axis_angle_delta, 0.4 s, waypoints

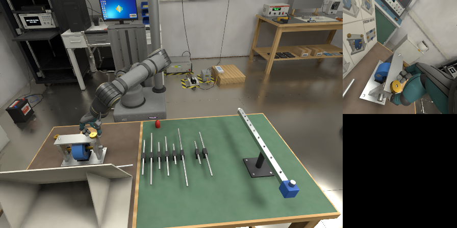R 444 -109 134, 0 -1 -100, -36 -93 1, 38, tips 11 14 104, 18 66 105, 4 64 105. Base. Camera 1022 160 637, -80 5 -60, 9 100 -2

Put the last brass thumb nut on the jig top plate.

position: -0.1 0.0 0.7; rotation: 0.10 -0.27 0.96 0.1; gripper: 4.4; thumb: 0.1 -0.3 0.0; index: 0.0 0.2 0.0; middle: 0.0 0.4 0.1
base: 0.0 0.0 0.0
